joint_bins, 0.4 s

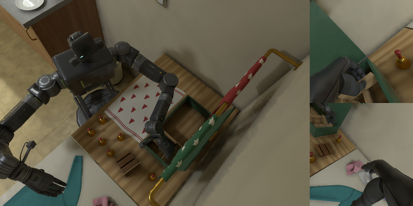R joints 102 65 -54 87 95 -92 -8, 520 -381 1062, 0 0 -100, 85 52 0, 96, tips 15 -12 123, 21 106 124, 4 106 125, -13 107 122, -28 104 102. L joints 90 28 -75 84 41 -82 66, 671 142 869, 10 4 -99, -97 -22 -10, 0, tips 15 -41 123, 23 -56 125, 6 -55 125, -10 -43 56, -22 -42 51. Torso joints 180. Base. Camera 784 -97 2052, -32 28 -91, 54 84 7

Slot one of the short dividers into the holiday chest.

128 128 128 128 128 128 128 255 128 128 128 128 128 128 128 128 128 128 128 128 128 128 128 124 128 127 128 125 131 130 0 128 128 128 128 128 128 128 128 128 128 128 128 128 128 128 128 128 128 128
